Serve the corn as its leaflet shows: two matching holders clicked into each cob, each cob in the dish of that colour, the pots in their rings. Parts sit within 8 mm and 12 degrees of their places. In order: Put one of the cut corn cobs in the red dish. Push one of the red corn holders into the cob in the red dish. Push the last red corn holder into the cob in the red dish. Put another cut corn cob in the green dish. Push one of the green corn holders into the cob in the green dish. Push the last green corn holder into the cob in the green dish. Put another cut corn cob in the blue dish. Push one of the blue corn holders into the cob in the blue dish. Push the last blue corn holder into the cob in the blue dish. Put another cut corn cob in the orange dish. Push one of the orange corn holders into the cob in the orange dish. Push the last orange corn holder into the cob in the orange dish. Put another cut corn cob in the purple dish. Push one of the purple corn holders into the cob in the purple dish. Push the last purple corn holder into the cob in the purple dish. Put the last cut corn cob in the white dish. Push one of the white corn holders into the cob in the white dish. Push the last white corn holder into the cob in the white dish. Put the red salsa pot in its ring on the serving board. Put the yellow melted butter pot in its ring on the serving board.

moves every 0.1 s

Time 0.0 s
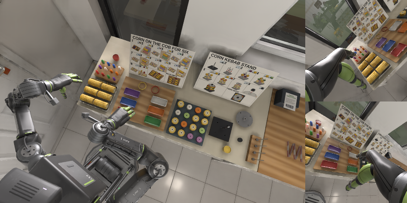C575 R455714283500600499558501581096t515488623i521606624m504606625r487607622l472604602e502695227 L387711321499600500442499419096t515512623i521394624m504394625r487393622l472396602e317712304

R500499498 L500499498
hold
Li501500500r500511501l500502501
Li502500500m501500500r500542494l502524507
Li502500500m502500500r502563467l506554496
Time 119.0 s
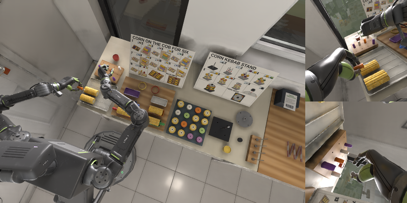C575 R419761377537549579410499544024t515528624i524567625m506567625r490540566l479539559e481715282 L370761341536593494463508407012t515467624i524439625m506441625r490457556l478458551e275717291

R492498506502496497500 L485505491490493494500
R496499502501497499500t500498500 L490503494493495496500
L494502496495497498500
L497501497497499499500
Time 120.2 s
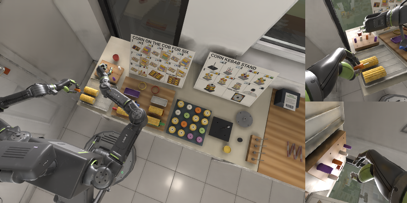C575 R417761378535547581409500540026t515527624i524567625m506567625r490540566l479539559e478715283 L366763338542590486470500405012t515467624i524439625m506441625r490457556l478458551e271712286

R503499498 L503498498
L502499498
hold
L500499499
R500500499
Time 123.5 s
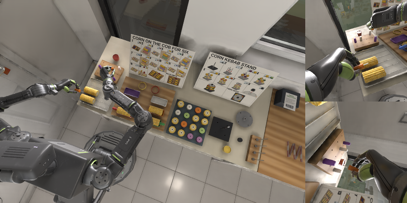C575 R426758372536556574413492549012t514532624i523560625m506559625r490541557l478541551e486713279 L366763338542590486470500405012t515467624i523440625m506441625r490457556l478458551e271713286

R533497476494510514500t502511497i500495499r500501499
R534499474494510515500t502512496m500495498r500501499
R533499474495510515500t502512496i499494498r500501499 L502499499
R534500474494510515500t501513496m500493498e526501472 L514499496
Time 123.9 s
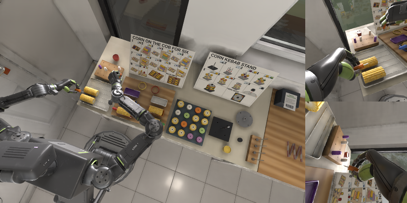C575 R440759361533570563425479563012t514533624i524559625m507560625r490543556l478542551e499715268 L367763338542590486470500405012t515467624i523440625m506441625r490457556l478458551e271713286

R534500475494509515500t501511497m499494498e525497471 L529498492
R535499475494509514500t501509498i499495499m499495498 L543498488e526526528
R534501475494510514500i499496499 L551498486
R534500475494510515500 L554498485501499499500
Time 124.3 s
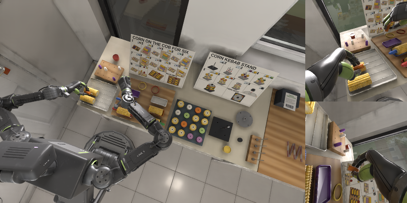C575 R455760350524582551440471575012t514532624i523559625m506559625r490543555l478542551e510714255 L386762334542590486470500405012t515467624i523440625m506441625r490457556l478458551e282724298

R534499474494510515500 L555499485
R535499474494510514500 L555499485
R534500474494509514500 L554498485
R534500475494509515500 L554498485e559517521
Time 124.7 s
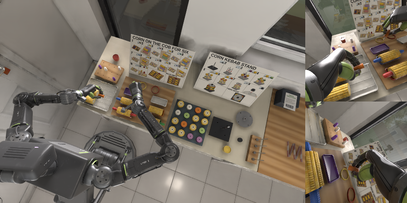C575 R470760339512591540459468585012t514532624i523559625m506559625r490543555l478542551e518713239 L410763328543590487470500404012t515467624i523440625m506441625r490457556l478458551e305737310

R534500475494510515500 L554499485
R534500474494510515500 L553499485
R534500474494509514500e507487467 L553499485
R534500475493509514500 L553498485
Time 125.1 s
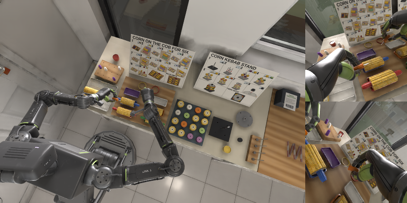C575 R485761328497595530479470593012t514532624i523559625m506559625r490543555l478542551e522709224 L434763323542590487470500405012t515467624i523440625m506441625r490457556l478458551e331742316

R534500475493510515500 L553498485e557500500
R533501474494510515500 L552498486e554497497
R534500474494510514500 L552498486e553497492
R534501474493510514500 L552499485e552496488
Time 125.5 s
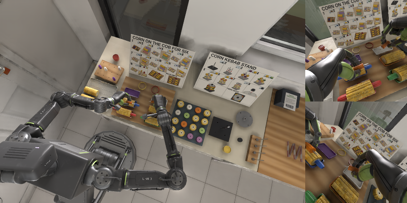C575 R500761318480595522499477597012t514532624i523559625m506559625r490543555l478542551e523705211 L458763318542590487470500405012t515467624i523440625m506441625r490457556l478458551e355742315

R533501474494510515500 L551499486500500499500e550492487
R533502474494510515500 L543499488e540485492
R533501473493510515500 L531498491e529479498
R532500474494509514500 L518498495e517481501
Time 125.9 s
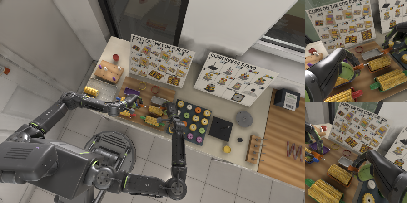C575 R514762307462591517518489598012t514532624i523559625m506559625r490543555l478542551e522705202 L475763314542590487470500404012t515467624i523440625m506441625r490457556l478458551e373736312

R531500475494509514500 L509499497e510487501
R525500479495508512500 L503499499
R518500485497506508500
R510500491498503505500
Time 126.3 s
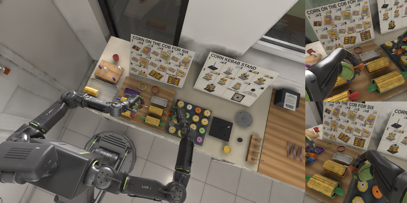C575 R524763299450585516529498596012t514532624i523559625m506559625r490543555l478542551e522705197 L477763314543589487471500404012t515467624i523440625m506441625r490457556l478458551e375732312

R505499495498502503500
R501499497
hold
hold
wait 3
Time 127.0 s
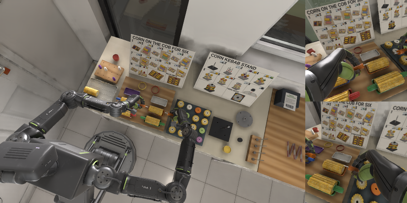C575 R525763298449584516530501595012t514532624i523559625m506559625r490543555l478542551e522705197 L477763314543589487471500404012t515467624i523440625m506441625r490457556l478458551e375732312

hold
R497498501 L497499500
hold
hold
hold
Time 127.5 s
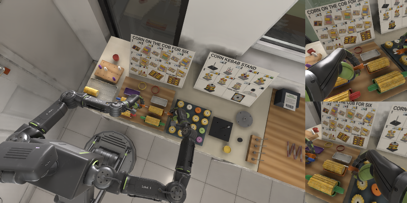C575 R525763299449584516530501595012t514532624i523559625m506559625r490543555l478542551e522705197 L476763314543589487471500404012t515467624i523440625m506441625r490457556l478458551e375732313

R497507503500500498500 L500508504502502504500e504491501
R495516506499500497500 L501518508503504508500e507485502
R495523504 L501523507502503506500e506494499
R497524501500500499500 L499524503e501506497
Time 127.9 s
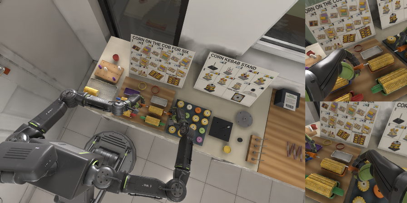C575 R524768300451586515530501596012t514532624i523559625m506559625r490543555l478542551e522705200 L477768316536593488467500406012t515467624i523440625m506441625r490457556l478458551e376729313

R498520499 L498520500i500505498m499507496
R498514499 L498514499
R499508499 L499508499
R499504499 L499504499
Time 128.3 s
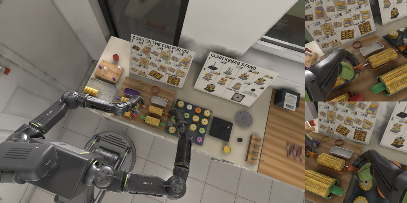C575 R524777300451586515530500595012t514532624i523559625m506559625r490543555l478542551e522707202 L477777316535593488467500406012t515468624i524440625m505441624r490457556l478458551e376733312

L499501500
R499499500
hold
hold
hold
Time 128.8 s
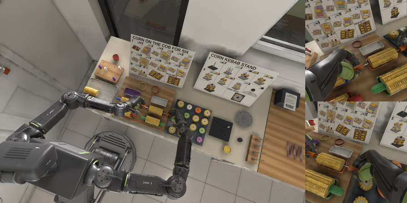C575 R524777300451586515530500595012t514532624i523559625m506559625r490543555l478542551e522707202 L477778317535593488467500406012t515468624i524440625m505441624r490457556l478458551e376733312

R497499500 L501500499500501498500
R495499500 L502501499499501497500
R494499501 L502501499498501497500
R495498501 L503500498499500496500
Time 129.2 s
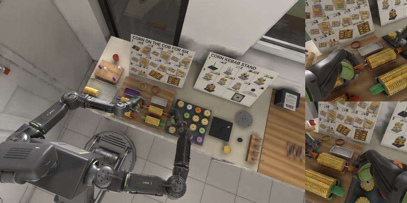C575 R522778301451586515530500595012t514532624i523559625m506559625r490543555l478542551e522707202 L478778316538591486466500406012t515468624i524440625m505441624r490457556l478458551e375734311

R495498501 L503500498
R496498500t500510497i500497499m500496499 L502499498
R497498500 L501498498
hold
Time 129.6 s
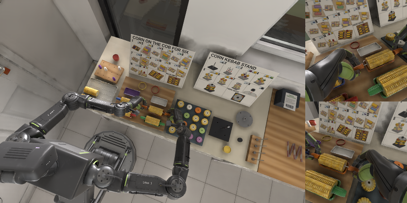C575 R521777301451586515530500595012t514533624i524559625m506560626r490543555l478542551e522707202 L479779316540591486466501406012t515468624i524440625m505441624r490457556l478458551e376735311

hold
L499499500
hold
hold
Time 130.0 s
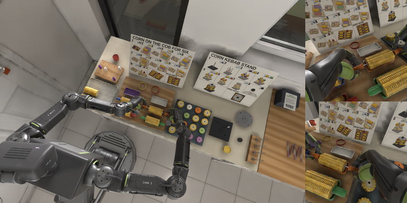C575 R521777301451586515530500595012t513533624i524559625m506560626r490543555l478542551e522707202 L479779316540591486466501406012t514468624i524440625m505441624r490457556l478458551e376735311

R496498501500499500500t501511497i499496499m500494497 L501499498t501487496i499506498m500507497
R494499501t502514496i499494498m500492496 L503499497t501483495i499508497m500509496
R494499502 L504499497i499509497
R493499502t503518494i499493498m499490496r499500500 L504498496t503479493i498510497m500511495
